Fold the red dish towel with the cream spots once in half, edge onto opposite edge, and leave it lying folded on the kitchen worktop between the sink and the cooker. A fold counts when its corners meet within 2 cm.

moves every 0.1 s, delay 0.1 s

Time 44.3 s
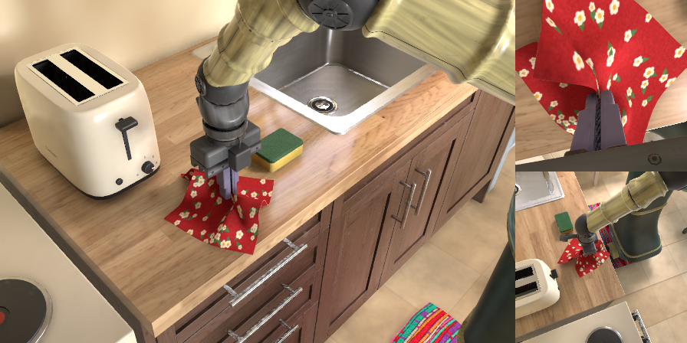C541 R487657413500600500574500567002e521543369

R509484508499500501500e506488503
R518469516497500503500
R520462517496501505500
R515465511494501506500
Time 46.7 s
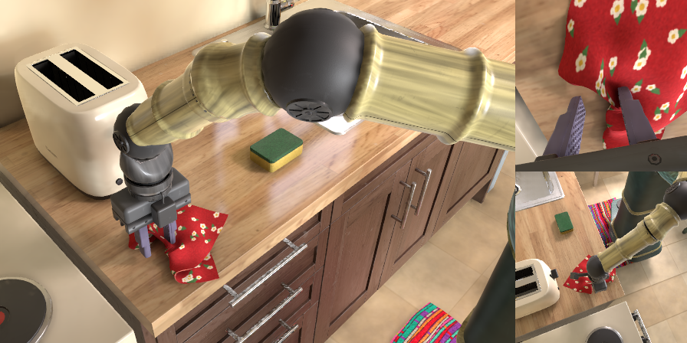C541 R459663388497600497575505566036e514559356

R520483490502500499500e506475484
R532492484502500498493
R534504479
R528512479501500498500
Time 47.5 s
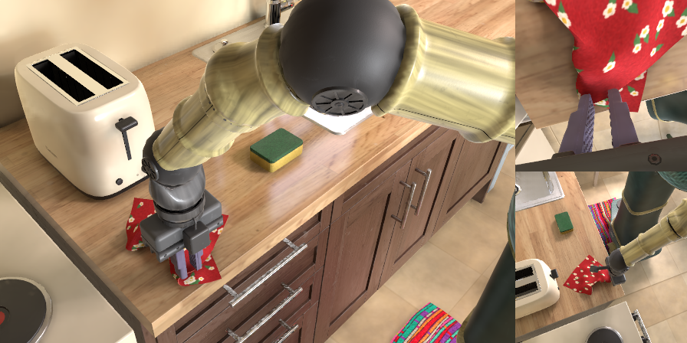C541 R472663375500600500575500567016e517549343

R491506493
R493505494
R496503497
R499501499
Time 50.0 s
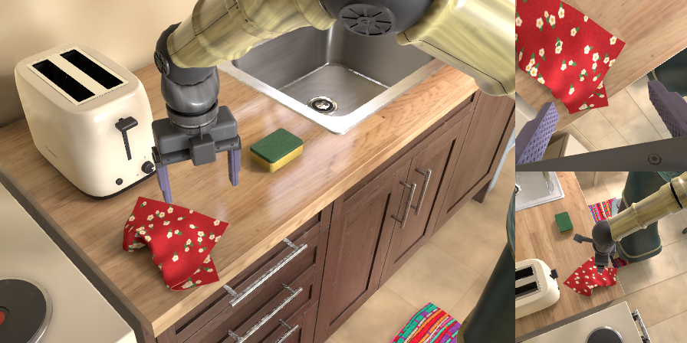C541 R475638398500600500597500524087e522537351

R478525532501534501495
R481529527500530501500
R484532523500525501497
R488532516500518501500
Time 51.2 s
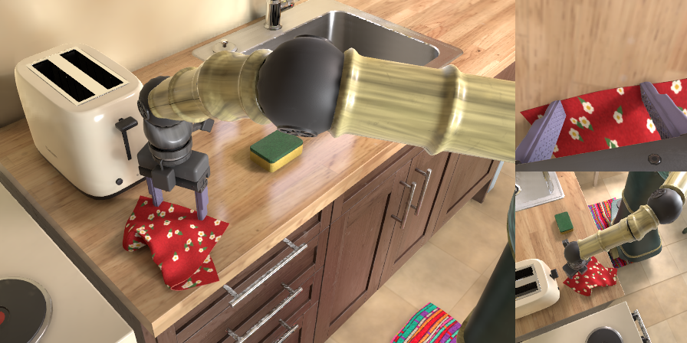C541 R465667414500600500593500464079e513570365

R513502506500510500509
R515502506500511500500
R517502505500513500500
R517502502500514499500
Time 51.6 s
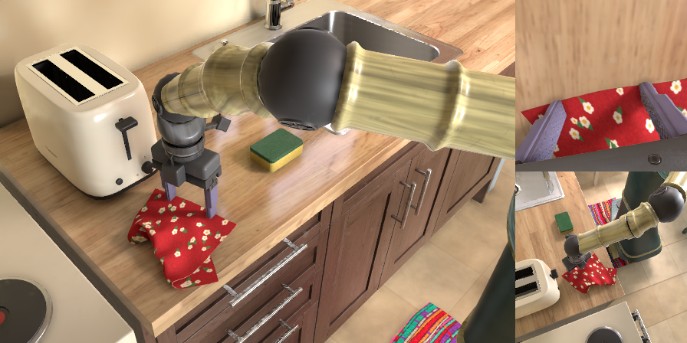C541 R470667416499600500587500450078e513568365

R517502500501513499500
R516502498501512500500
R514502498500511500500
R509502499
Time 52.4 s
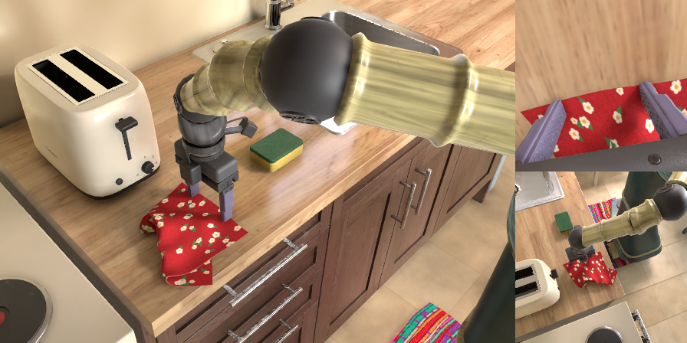C541 R478667416500600500573500432078e513564362

R501494499500498500500
R500487500500493500490
R498484499500477500487
R498488499500460500481e503487502
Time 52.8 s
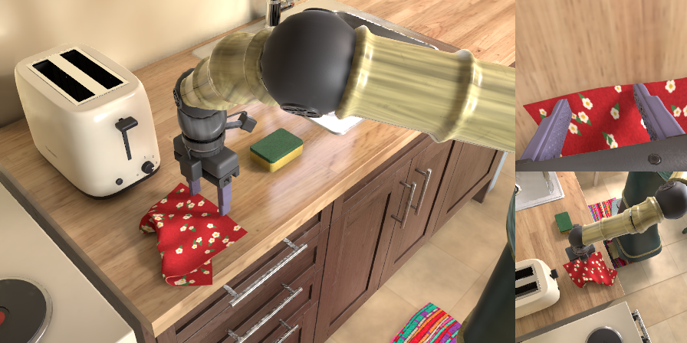C541 R478663416500600500579500438062e514562362

R496493498500449499500
R494497498499445499488
R493499498499444499500
R494501498500445500500
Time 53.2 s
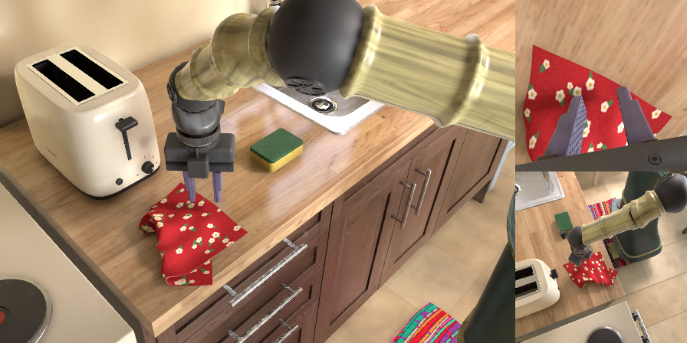C541 R475661415500600500598500520034e516556366

R495506498500450500500
R496510498499458499500e500506509
R498514499500475500500
R499515499500491500497
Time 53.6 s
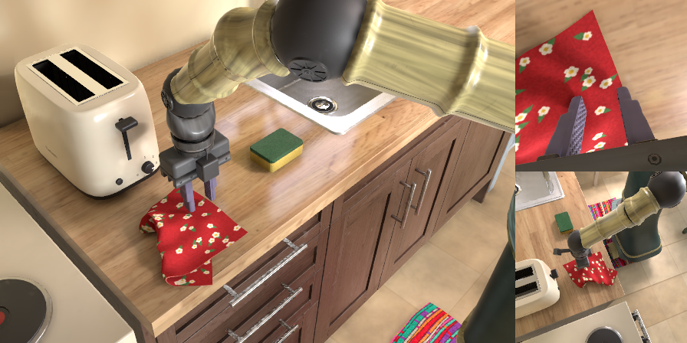C541 R474664414500600500571500570034e516556369

R500509500
R500503500
hold
hold
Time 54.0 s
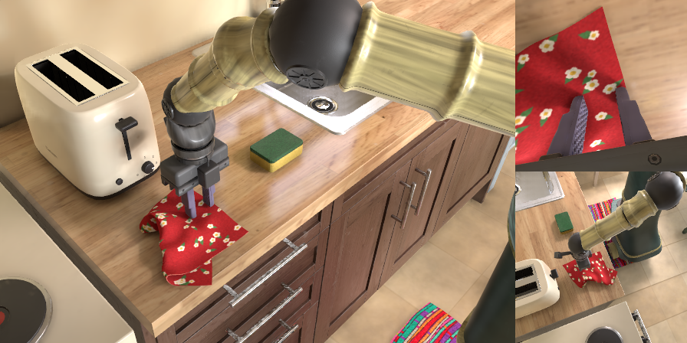C541 R474667414500600500569500572031e516559370

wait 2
R500502499500501500494
R498502498500501500490
R497502497500500500490
R497502496500500500490
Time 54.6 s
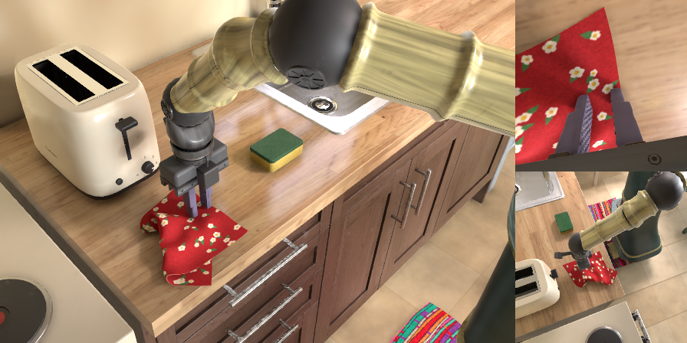C541 R473667414500600500569500572018e516559370

R497502496500500500491
R496502496500500500494
R496502496
R498502496
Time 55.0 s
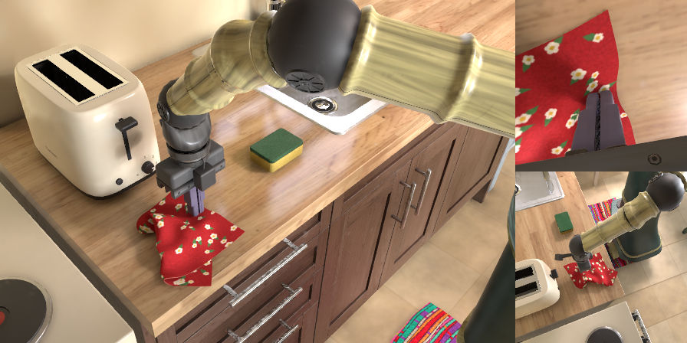C541 R471667412500600500569500572002e515559369

R502502500
R506502503
R506500503
R503496500
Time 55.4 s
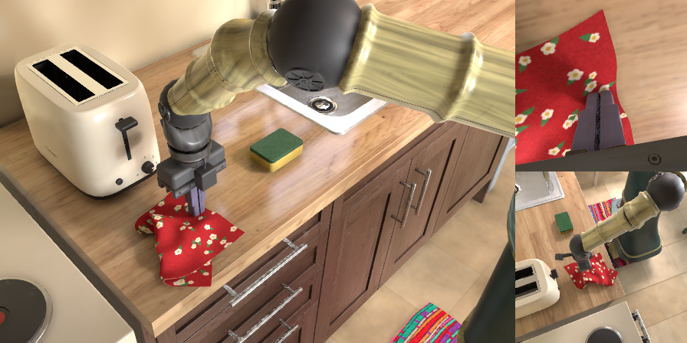C541 R473667413500600500569500572001e515559369

R499486497500502500500
R496476494500503500495
R495468491
R495462490500502500500
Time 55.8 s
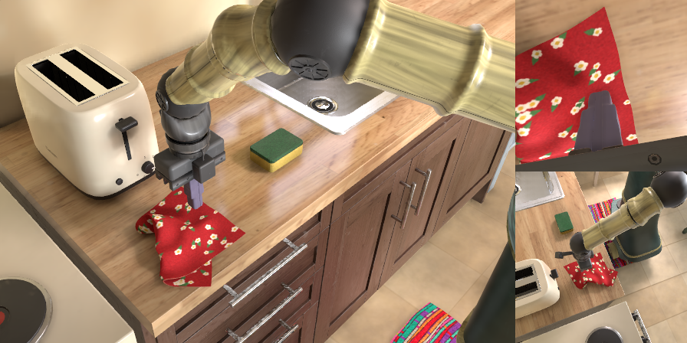C541 R472658410500600500571500571000e517552366

R495459489500504500500
R495462490500504499500
R497476494500503499500
hold
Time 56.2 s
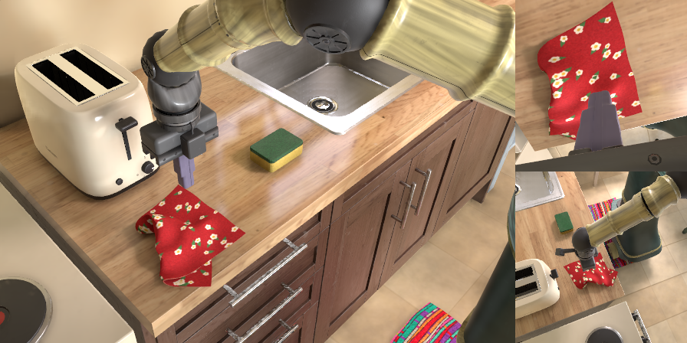C541 R470643407500600500574500567000e519544362

hold
hold
R503505500500476500537
R505509501499454500540e503497511
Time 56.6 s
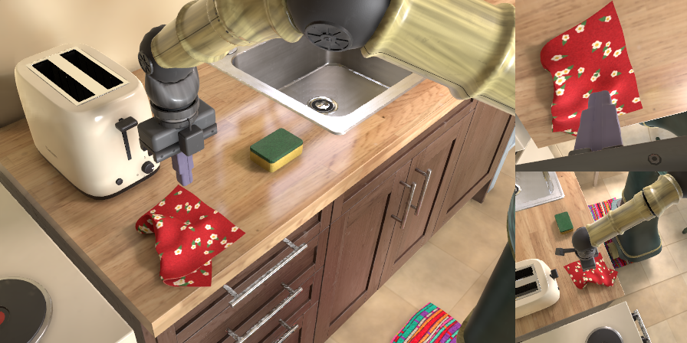C541 R470644406500600500565500576004e520543362

R505510501499454500540e503497512
R504509501500463500540
R504508500500467500528
R504509500500467499532
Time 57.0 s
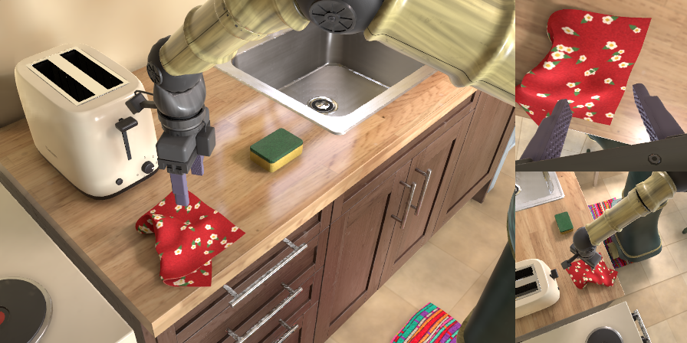C541 R472648407500600500510500599072e521542367

R504514501500460499500
R505518501500454500514
R505520500499456500500
R504520500499464500503
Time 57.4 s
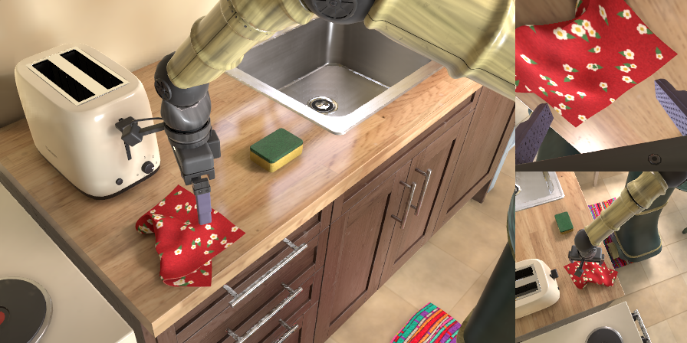C541 R474654407500600500456500590107e521543372

R502519500500474500500
R501517500500483500500
R500514500500490500500
R501513501500495500500
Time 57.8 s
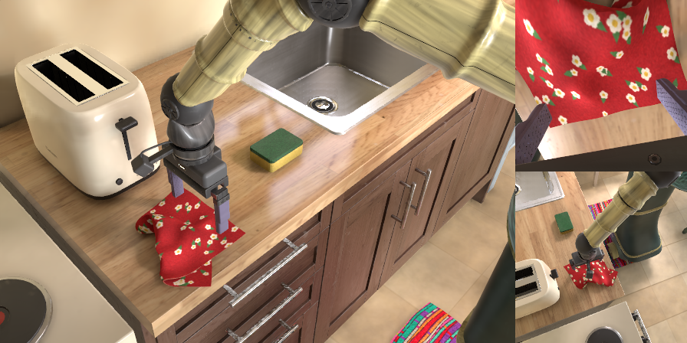C541 R474662407500600500428500569110e521546378

R501512500
R501512500500502500500
R503508503500510500500
R506503506500518500500e498503497
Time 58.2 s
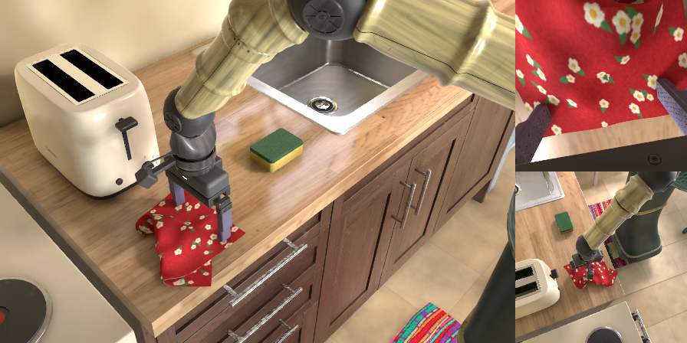C541 R475667408500600500430500571110e520551379

R508503507500524500500
R509503506501528500500
R510503505501530500500
R510503504500531500500
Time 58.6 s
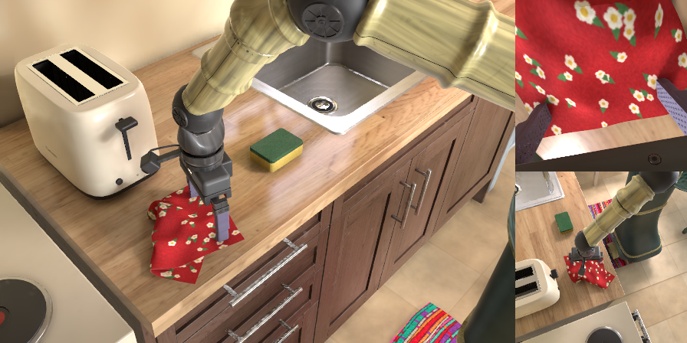C541 R478667410500600500457500590110e520550378

R509502502501532500500
R510502499501533500500
R510502496501533500500
R510502495501532500500
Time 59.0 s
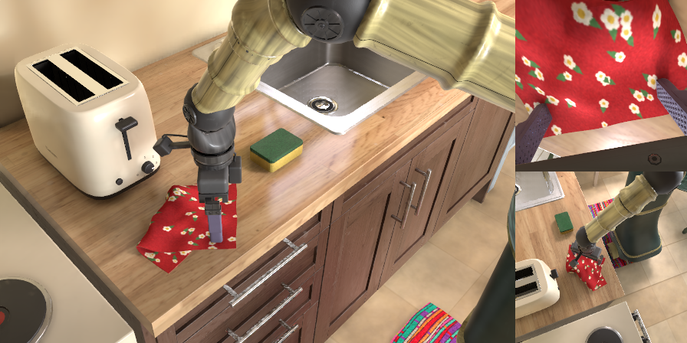C541 R483667410500600499508501600110e519549374

R511502493501530500500
R512502491501528500500
R512502489501526500500e497498483
R513502487501523500500
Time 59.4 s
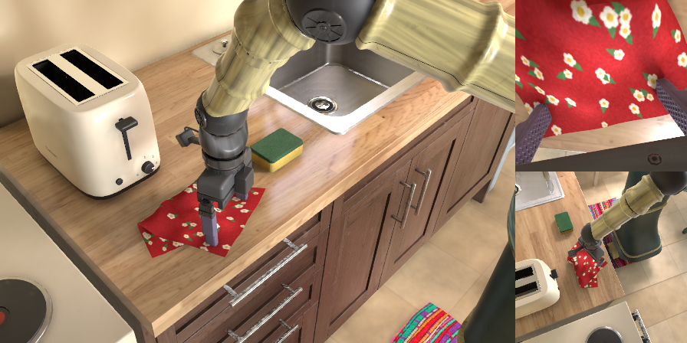C541 R487667408500600499543501590110e519547371

R513502485501519499500
R514502485500515499500
R515502484500512499500
R515502484501509499500
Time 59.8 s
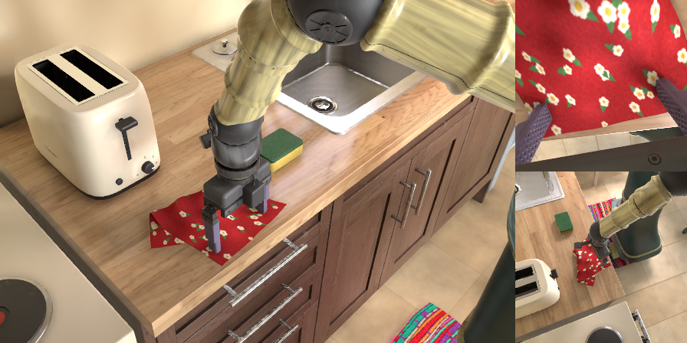C541 R493667401499600500566501575110e520544365

R515502484500505499500
R514502486500503499500
R510502491
hold
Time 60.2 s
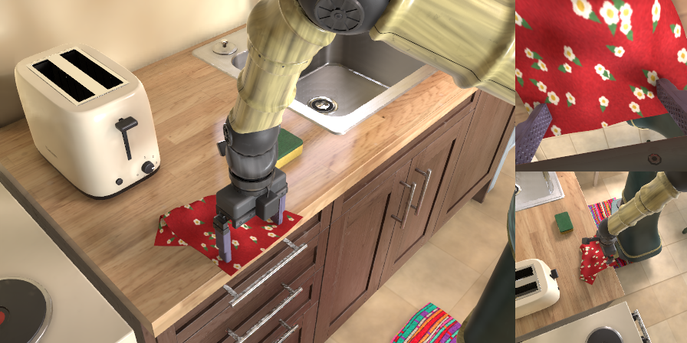C541 R498667396499600500570501571110e521540363

hold
hold
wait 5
R501491499500500499497
R502481499502498499490
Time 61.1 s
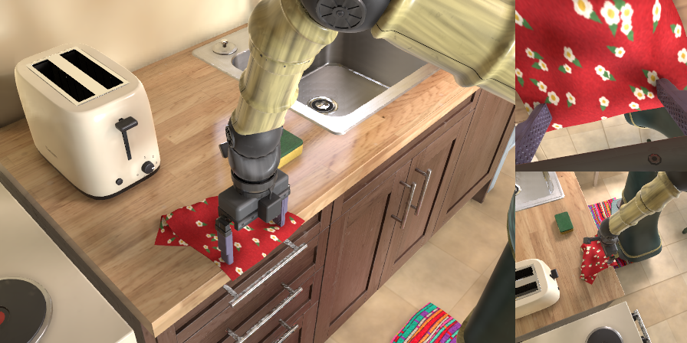C541 R498667396499600499570501571108e521539363

R504478498509490500495
R508482495516481500493
R511485493522473499500
R513487492526468499480
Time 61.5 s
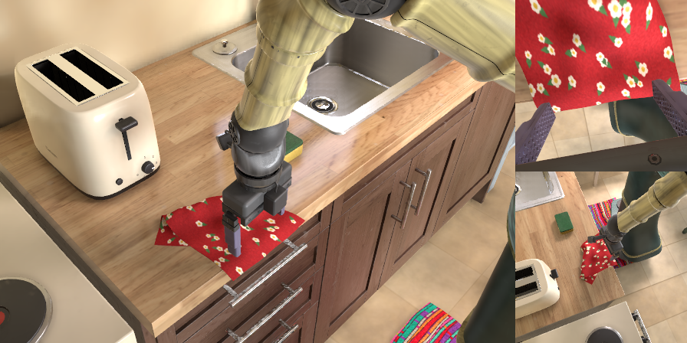C541 R501658394498599516555488582093e525532350

R515491491528465499500
R516494489530463499490
R514498488531463500500
R511502488531463500491e492538449
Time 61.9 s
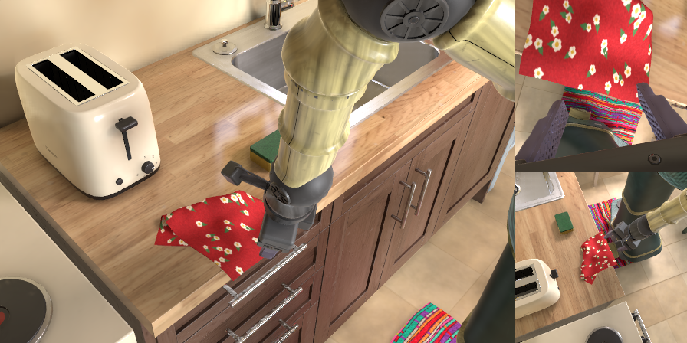C541 R507655390480584550509451587072e526534332

R507506490530464500500
R503508493527466500493
R499509497524471500500
R498509499520476500500
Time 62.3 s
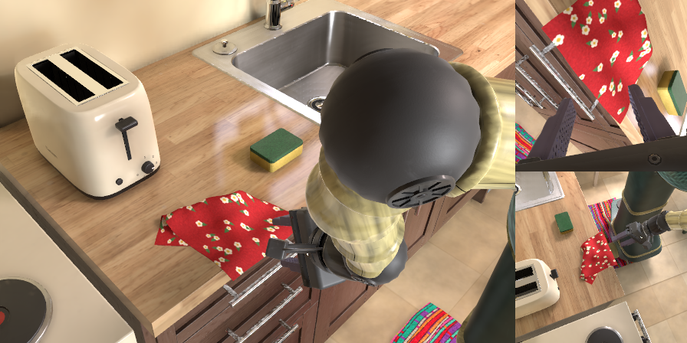C541 R510658387450560562472420553056e523559312

R498505500512486500500
R499501500504495500500
hold
hold
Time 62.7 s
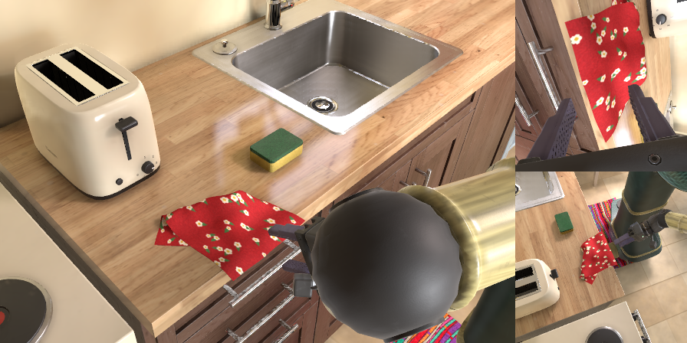C541 R509660387439550561464414535056e523569307

hold
R491510510500500500504
R481519520
R479520523
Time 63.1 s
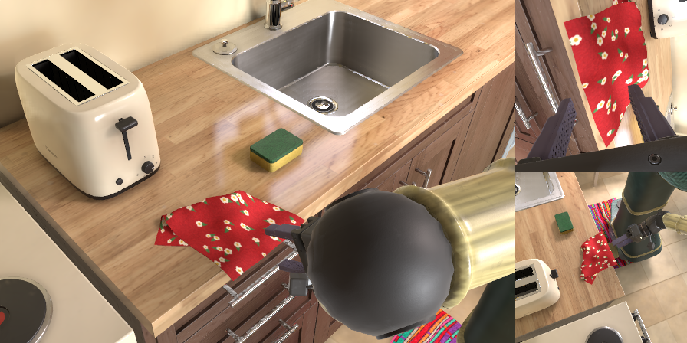C541 R507662389439550561464414535056e522570309

R483514518
R489508512e494506515
R494505507500500500484
R499501502
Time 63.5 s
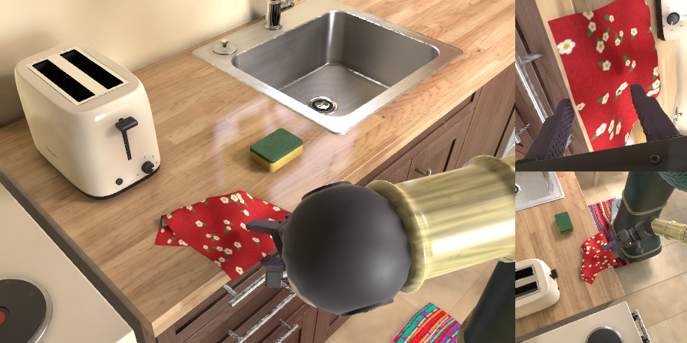C541 R500668396439550561464413535060e518576316

R503497497500500500475
R504495495
R504496496500500500485
R504497497
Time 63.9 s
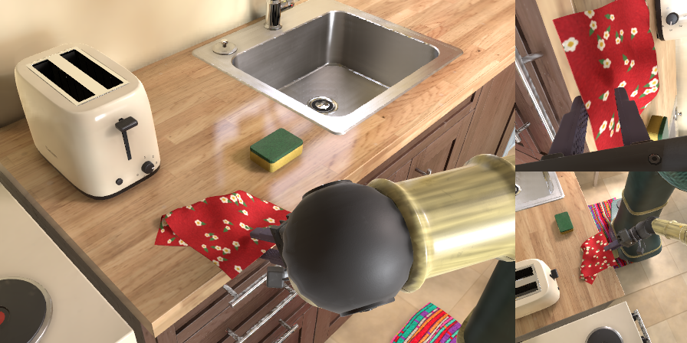C541 R501667395439550561464414535014e519575316

R503498497500500500486
R502498498
R501498499
R501498499
